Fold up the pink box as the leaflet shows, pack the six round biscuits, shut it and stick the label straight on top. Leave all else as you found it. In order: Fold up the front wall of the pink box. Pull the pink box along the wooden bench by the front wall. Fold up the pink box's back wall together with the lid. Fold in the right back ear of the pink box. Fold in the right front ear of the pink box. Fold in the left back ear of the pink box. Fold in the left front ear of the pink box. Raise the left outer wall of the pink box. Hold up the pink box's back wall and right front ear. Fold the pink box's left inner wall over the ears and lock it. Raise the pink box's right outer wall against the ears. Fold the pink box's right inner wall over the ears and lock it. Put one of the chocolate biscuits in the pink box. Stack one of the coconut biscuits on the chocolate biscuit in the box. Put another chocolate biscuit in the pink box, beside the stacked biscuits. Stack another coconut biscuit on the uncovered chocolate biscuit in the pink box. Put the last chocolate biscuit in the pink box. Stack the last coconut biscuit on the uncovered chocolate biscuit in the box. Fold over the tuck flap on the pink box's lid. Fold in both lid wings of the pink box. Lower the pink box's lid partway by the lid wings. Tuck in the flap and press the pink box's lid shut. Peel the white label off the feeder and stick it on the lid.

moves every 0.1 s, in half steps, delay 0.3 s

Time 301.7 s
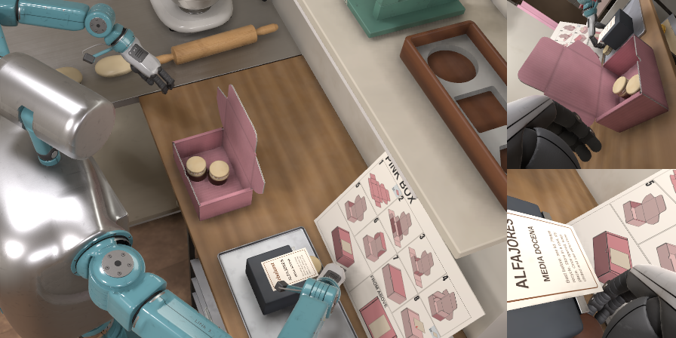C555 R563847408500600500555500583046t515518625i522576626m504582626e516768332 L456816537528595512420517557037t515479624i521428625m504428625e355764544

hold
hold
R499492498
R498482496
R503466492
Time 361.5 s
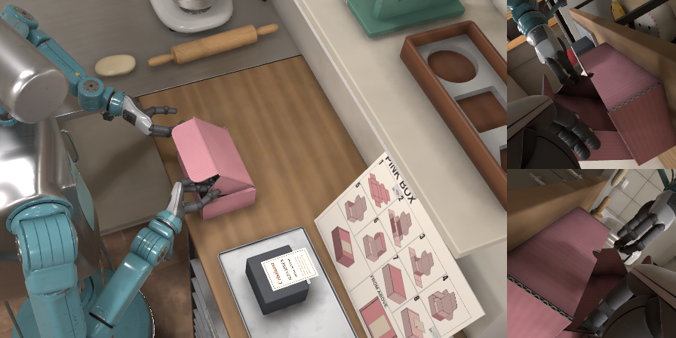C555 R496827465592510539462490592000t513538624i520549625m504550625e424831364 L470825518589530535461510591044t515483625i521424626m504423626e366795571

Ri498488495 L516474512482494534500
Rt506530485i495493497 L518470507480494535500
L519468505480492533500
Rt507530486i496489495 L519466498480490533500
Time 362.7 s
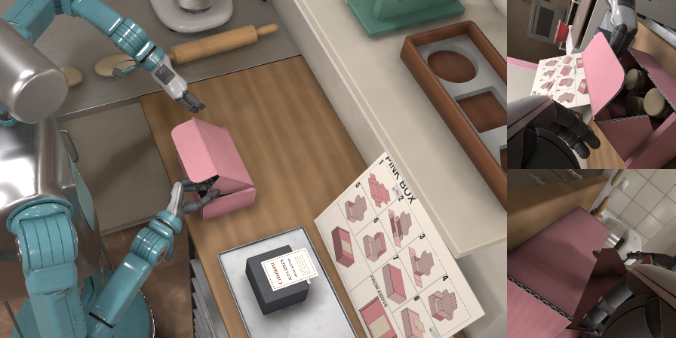C555 R496827465592510539462490592000t515538623i522550625m504550625e424831364 L480808518538590519435511575045t515483625i521423626m504423626e394775575

L517476464482474519500
L516480462483472516500
L513484461483470516500
L511486460482468514500
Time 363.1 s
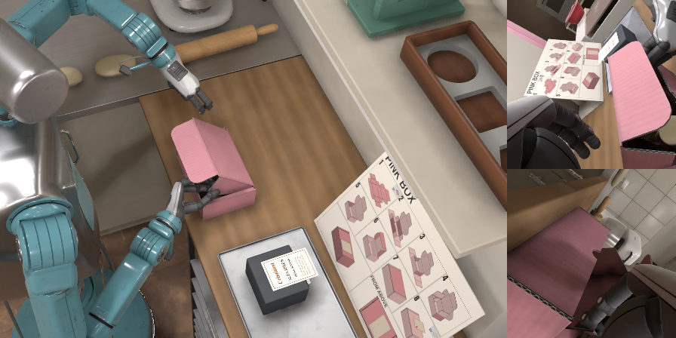C555 R496827465592510539462490592000t515538623i522550625m503550625e424832364 L482803512523597512423510563045t515483625i521423626m504423626e406773572

L511490460484468514500
L511496460487466510500
L509498461487466510500
L505500463489466509500
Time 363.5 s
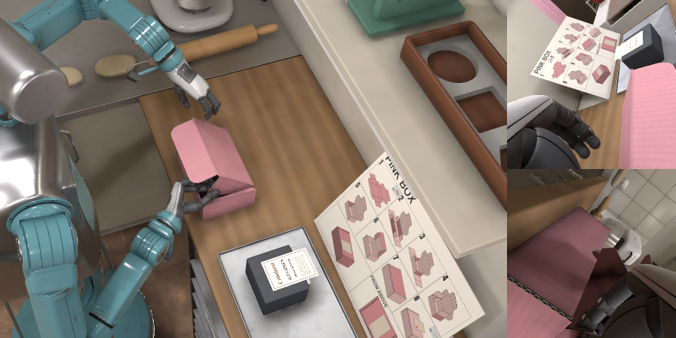C555 R496827465592510539462490592000t515538623i522550625m503550625e424832364 L485799502509600503409507541045t515483625i521423626m504423626e416772567

L504502465489466509500
L505506467490464507500
L504508470492464506500
L503512472492464506500
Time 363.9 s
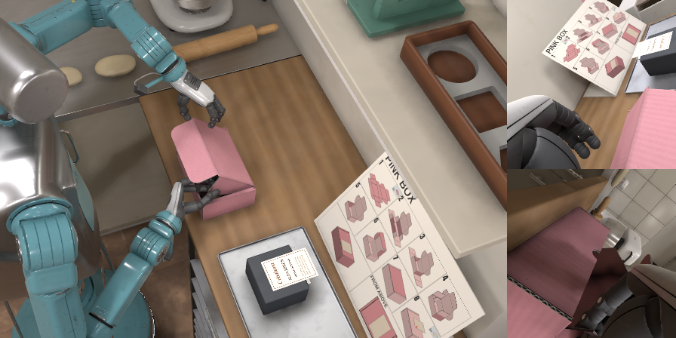C555 R496827465592510539462490592000t515538623i522550625m503550625e424832364 L486799495502600496402503520045t515483625i521423626m504423626e424773561

L503514477493464505500
L502516479493462505500
L499516483495462502500e522504471
L499518487496462502500
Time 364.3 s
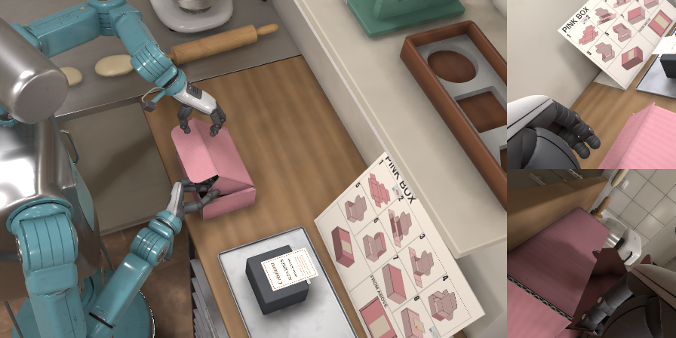C555 R496827465592510539462490592000t515538623i522550625m503550625e424832364 L487801488500599490400499494045t515483625i521423626m504423626e431774554

L499518492496468502500
L499512494497480503500
hold
hold
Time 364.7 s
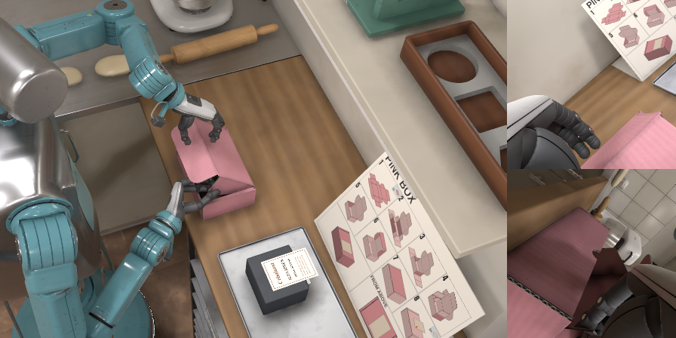C555 R496827465592510539462490592000t515538623i522550625m503550625e424831364 L487805485501599486406496467045t515483625i521423626m504423626e435776549

hold
L499512498503500497500
L498522496502500495500
L498522496
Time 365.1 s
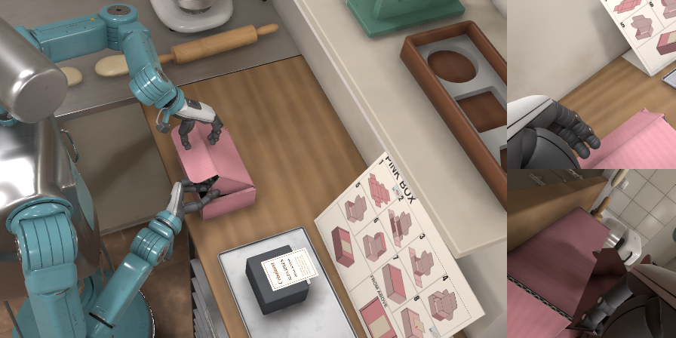C555 R496827465592510539462490592000t515538623i522550625m503550625e424831364 L487806485501599485408495462045t515483625i521423626m504423626e435776548

L500514500501500497500
L500510500
L500508500
hold
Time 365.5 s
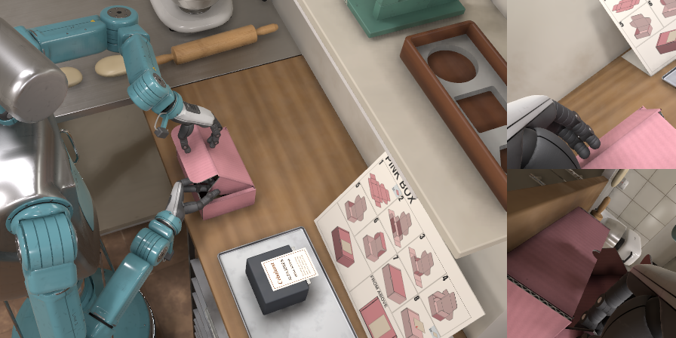C555 R496827465592510539462490592000t515538623i522550625m503550625e424831363 L487809484503599486408498462045t515483625i521423626m504423626e435778548

hold
hold
Rt503515495i499492497m501492496 Lm501500500
Rt499500500i500499500m500499500
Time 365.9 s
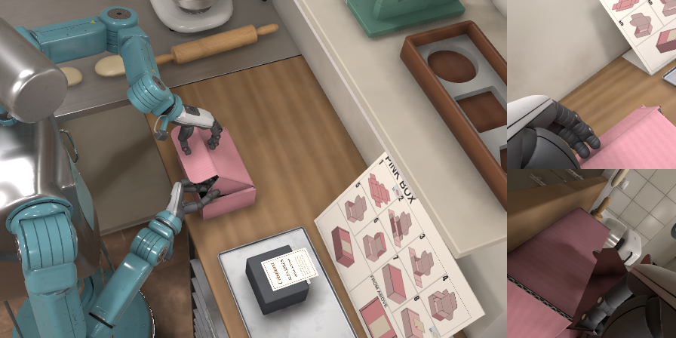C555 R496827465592510539462490592000t515538623i522550625m503550625e424831363 L487810484504599487408498462046t515483625i521423626m504423625e435779548

Rt500499500i500501500m500501500
Rt500499500i500502500m500502500
Rt501499499i500506501m500503499
Rt501499499i500506500 Lm500501500
Rt501493499i500516499m500511500
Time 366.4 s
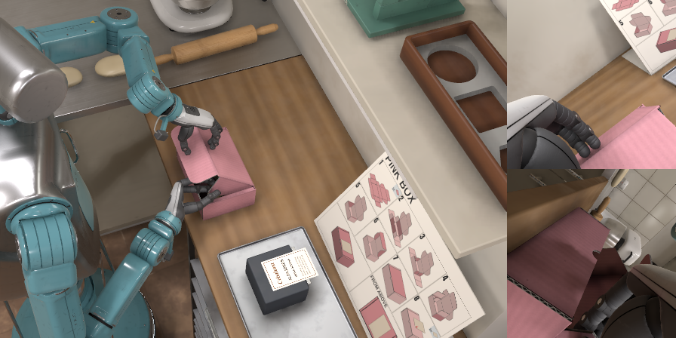C555 R496827465592510539462490592001t514535624i522549625m503552625e424831363 L487810484504599487408498461046t515483625i521423626m505422625e435779548

Rt501486500m501514500
Rt501485500i500515500m501514501 Lm499502500
Rt500492501i500508501
Rt500501501 Lm499502499
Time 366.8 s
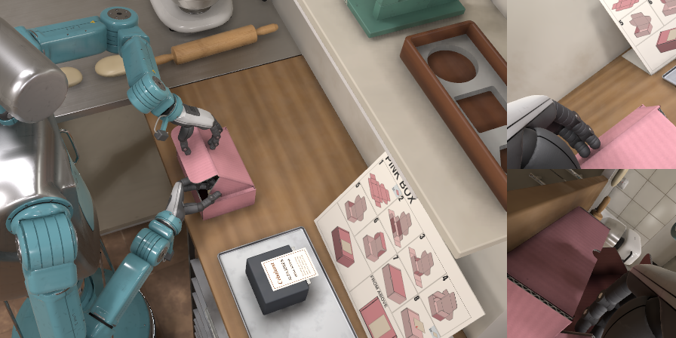C555 R496827465592510539462490592023t515525624i522563624m503563625e424831364 L487810484504599487408498461046t515484625i521423626m505422625e435779548

Rt500505501m500501500
Rt500505500
hold
R492498497
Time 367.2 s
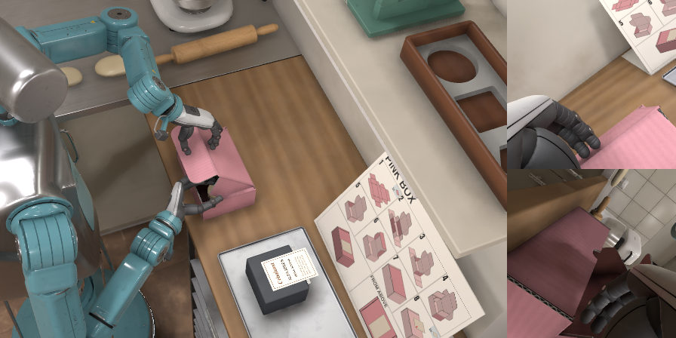C555 R496827465592510539462490592032t515522625i522569625m504569626e424831364 L487810484504599487408498462046t515484625i521423626m504422625e435779548

R478498490e469500499
R468498486
R462496484e449494494
R472496475 Lm501502501
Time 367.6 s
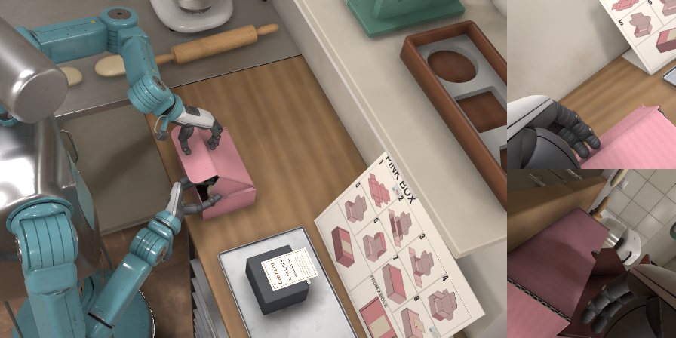C555 R493827464592510539462490592029t515525624i522569625m504569625e421831363 L487810484504599487408498462046t515484625i521423626m504423625e435779548

R487498462
R510496448e502474449
R526496436 Lm500502500
R532492433
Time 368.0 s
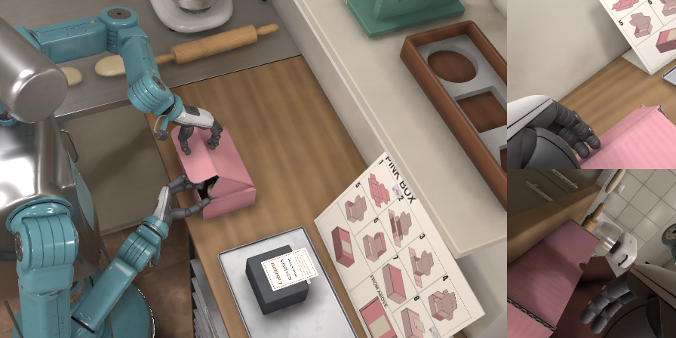C555 R488826459592510539462490592029t515525624i522569625m504569625e414828359 L487810484504599487408498462046t515484625i521423626m504423625e435779548

R527488438
R517488455
R508494479
Lm500501499
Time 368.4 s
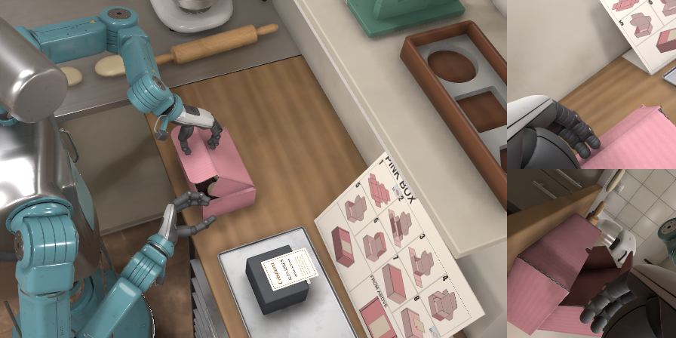C555 R494825446591510539462490592029t515525624i522569625m504569625e420820345 L487810484504599487408498461046t515484625i521423626m504423626e435779548

hold
hold
hold
hold
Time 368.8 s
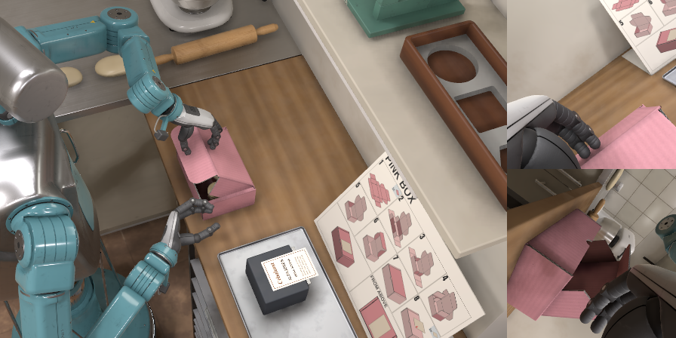C555 R495824443592510539462490592029t515525624i522569625m504569625e421818342 L487810484504599487408498462046t515484625i521423626m504423625e435779548

R500502500
Lm500501500
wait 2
L497504499503500492500
L497506499506500484500
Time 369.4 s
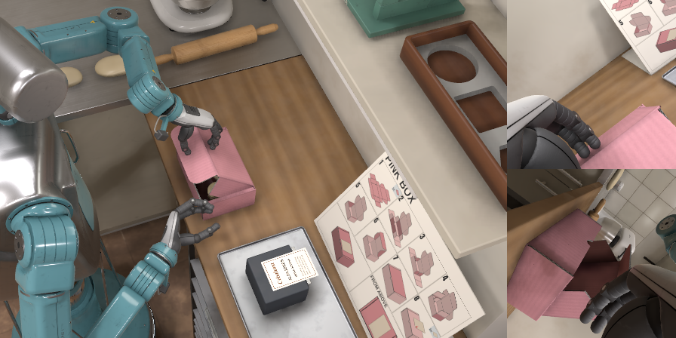C555 R495824443592510539462490592029t515525624i522569625m504569625e421818342 L487810484504599487408498462046t515484625i521423626m504423625e435779548

L497510499507500482500
L498510501507500482500
L498512501508500483500
L500512500506500484500
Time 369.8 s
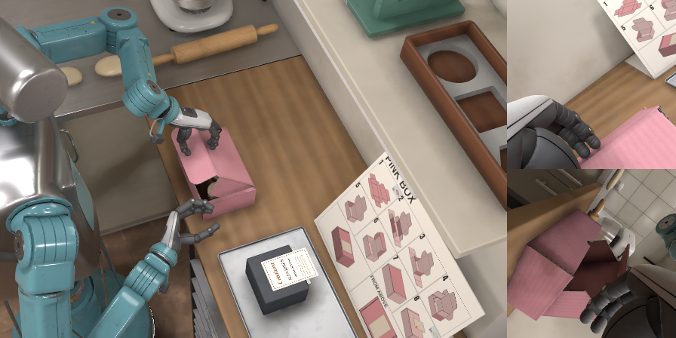C555 R495824443592510539462490592029t515525624i522569625m504569625e421818342 L487811484512599490408508462045t515484625i521423626m504423625e434780548

L500512500505500487500m500500501
L503512501505500487500e499502503
L503512501504500489500
L504510500502500490500
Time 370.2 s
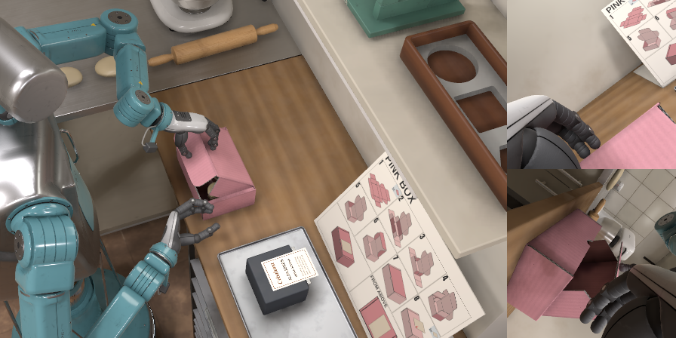C555 R495824443592510539462490592029t515525624i522569625m504569625e421818342 L487814485525597495410521462046t515484625i521423626m504423625e433782548

L505512502503500492500
L505512502m500500499
L505512502501500497500
L505512502
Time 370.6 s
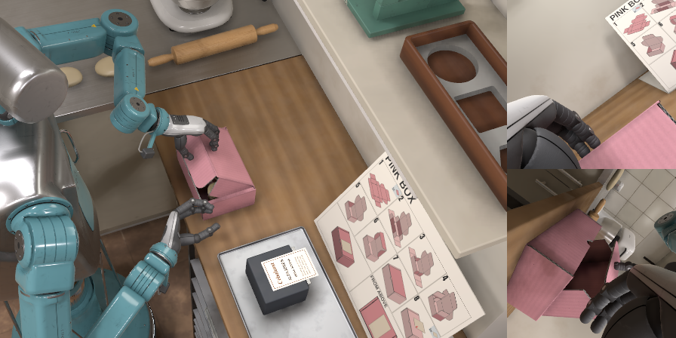C555 R495824443592510539462490592029t515525624i522569625m504569625e421818342 L488815485531595498411528463046t515484625i521423626m504423626e433782548

L505512502t500500499m500499500
L506510504
L505508502
hold
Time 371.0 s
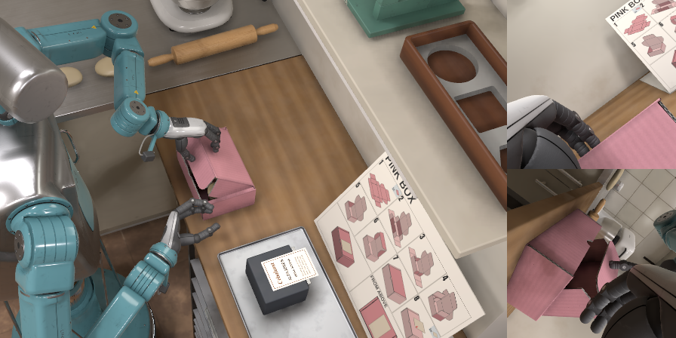C555 R495824443592510539462490592029t515525624i522569625m504569625e421818342 L489817485532595498412529463046t515484624i521423626m504423625e433783548

hold
Lt500499501
hold
L501504502502500499500
L500508500503500497500
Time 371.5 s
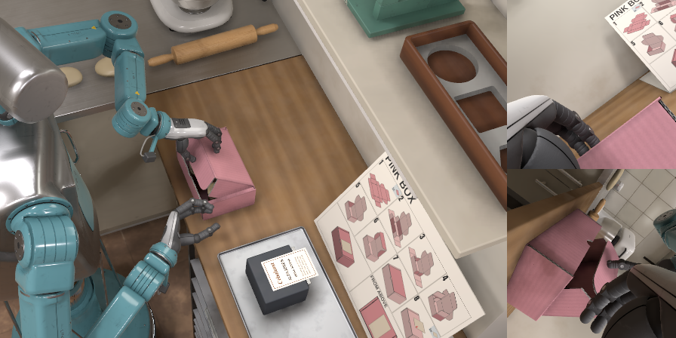C555 R495824443592510539462490592029t515525624i522569625m504569625e421818342 L489818485532595498412529463047t515484624i521423626m504422625e433784548

L497514499503500492500
L496518500504500489500t499499500
L496520500507500486500t499498500m500501500
L495520498506500484500
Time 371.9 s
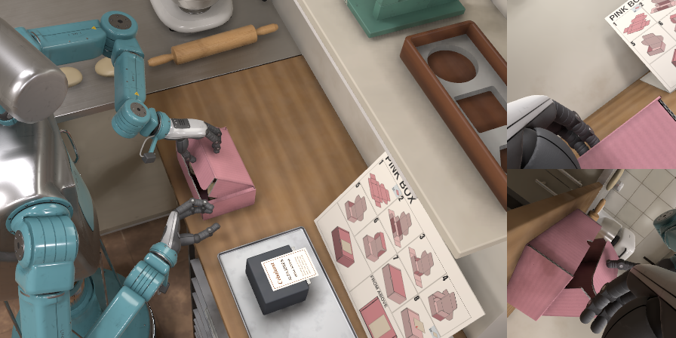C555 R495824443592510539462490592029t515525624i522569625m504569625e421818342 L489818485533594499412531464047t515484624i521423626m504422625e432785548

L492520497506500484500
L492520497506500484500
L495516498505498487500e501508493
hold
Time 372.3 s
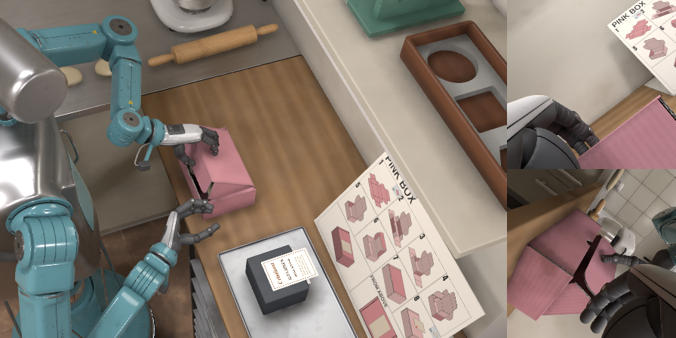C555 R495824443592510539462490592029t515525624i522569625m504569625e421818342 L487822485544590503416542466046t515484624i521423626m504422625e432788547

hold
Lt500498500
hold
L503504501502500499500
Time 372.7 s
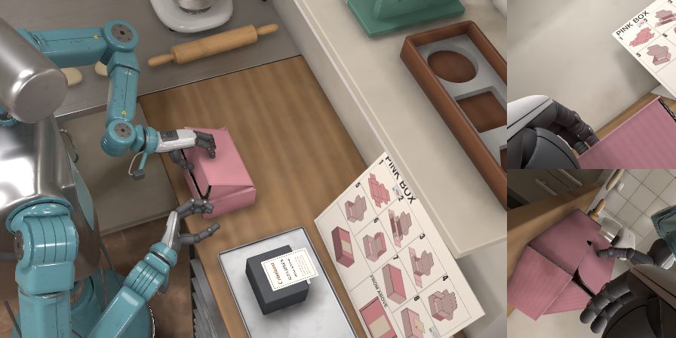C555 R495824443592510539462490592029t515525624i522569625m504569625e421818342 L487824484549587505419548466047t515484624i521423626m504422625e432789546

L498510501504500494500
L496518500505500487500
L495522498506500484500
L495518498507500486500m500502500
L497510499500500500500t500498500i499500499
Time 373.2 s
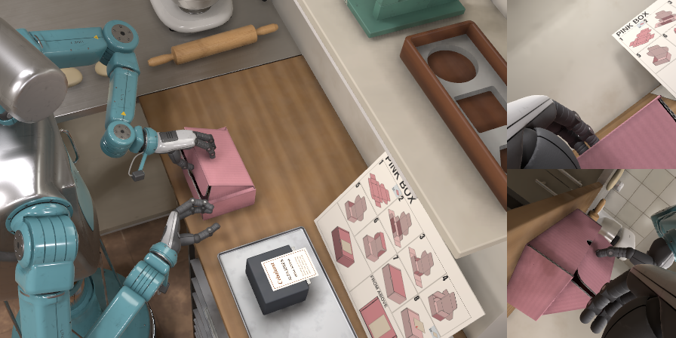C555 R495824443592510539462490592029t515525624i522569625m504569625e421818342 L486824484552585506420551467046t515484624i521423626m504422625e431791545

L500504500494500516500
L503498501491500528500
L503498501488500532500m500503500e503482512
L503500501487500534500i501500501
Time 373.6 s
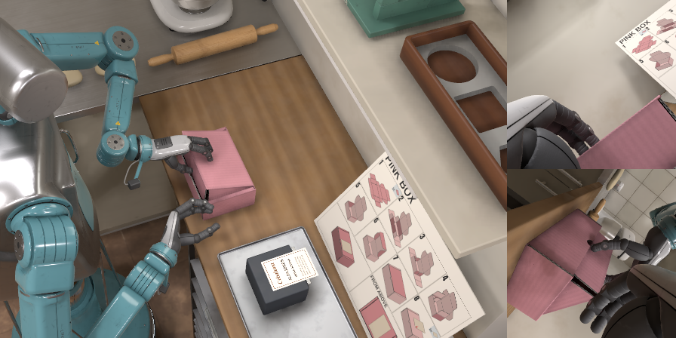C555 R495824443592510539462490592029t515525624i522569625m504569625e421818342 L485827484555583508423555468047t515484625i521423625m504422625e431792545

L503500501486500537500t500499500
L503500501484500538500t500501500
L503502501485500535500m500503500
L503506503487500534500
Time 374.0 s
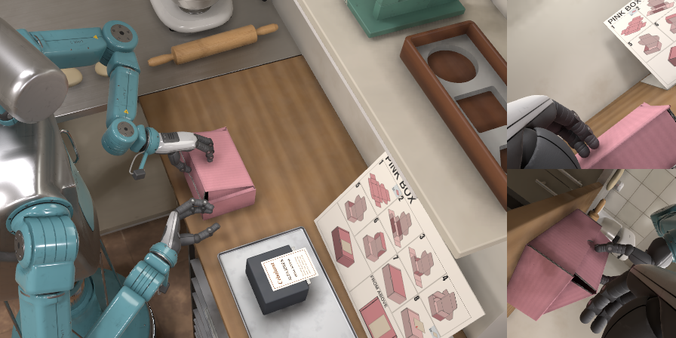C555 R495824443592510539462490592029t515525624i522569625m504569625e421818342 L485827484532595499412530464045t515482625i521423625m504423625e431789547

L503506503486500532500e502488504
L503506501488500527500
L503506501491500524500
L502508499491500519500
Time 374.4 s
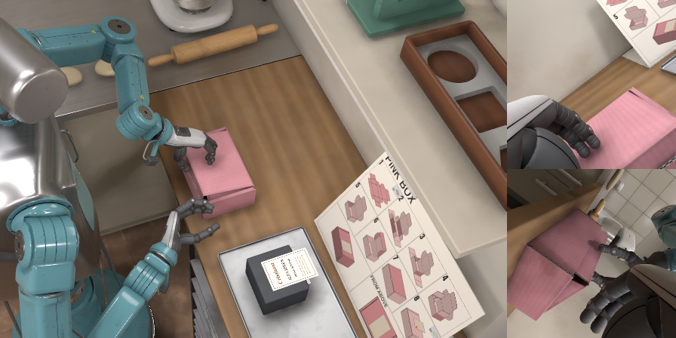C555 R495824443592510539462490592029t515525624i522569625m504569625e421818342 L485827484511599490408506462046t515483625i521423626m504423626e431787548

L502508499494500516500
L500510500496500511500m499500500
L501508502498500505500
L501508502m500499500
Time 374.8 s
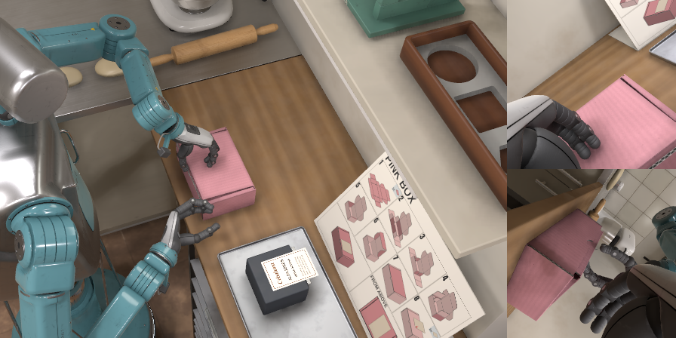C555 R495824443592510539462490592029t515525624i522569625m504569625e421818342 L485829483495598483408489462045t515483625i521423626m504425625e432786548

L501506502499498503500
Lm500498501
L500502500500500500500m500497501
hold
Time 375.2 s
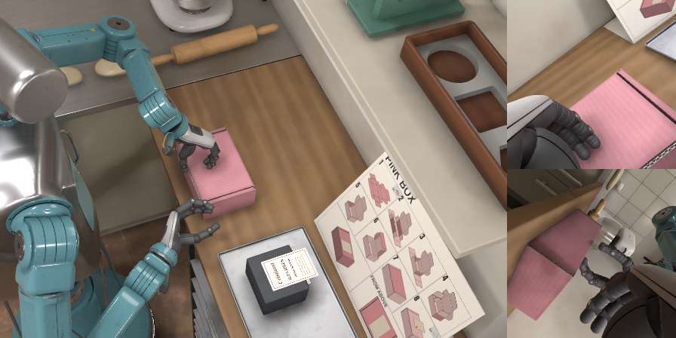C555 R495824443592510539462490592029t515525624i522569625m504569625e421818342 L485830483491598482409485462044t515483625i521423626m504425625e432787548

Lm500496501
hold
R506498499491502500500 L500500500m500496501
R514494498478502499500 L500494500m500495501
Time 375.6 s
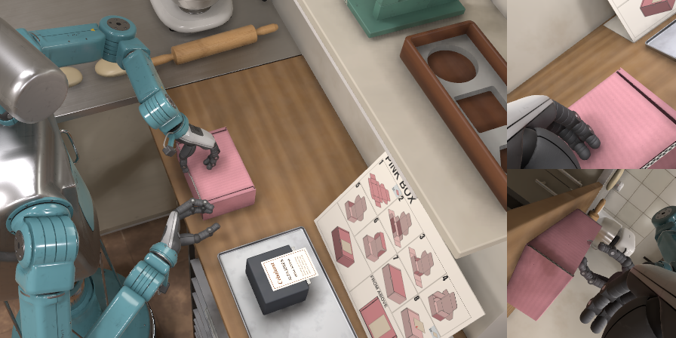C555 R495824443592510539462490592029t515525624i522569625m504569625e421818342 L485830483491598482409485462045t515483625i521423626m504425625e432787548

R523490497467504499500 L501482502
R526492495462506499500 L500466500m500498500
R528492494462506499500 L500460504502506499500m500502500
R526490495462506499500 L498466510501518497500
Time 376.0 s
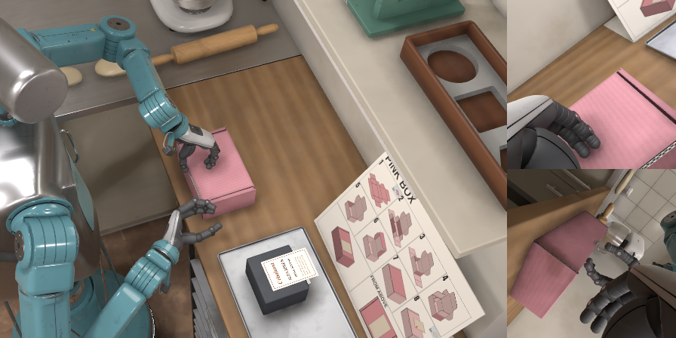C555 R497823443592514536463503593029t515525624i522569625m504569625e420822347 L485828484491598482409484462047t515483625i521423626m504421626e432786548

R528490494461506500500 L498474516502526495500
R527492497461506500500 L495476519502528495500e481476530
R528492494462506499500 L496478521505528496500
R528492494463506501500 L495480524505530496500
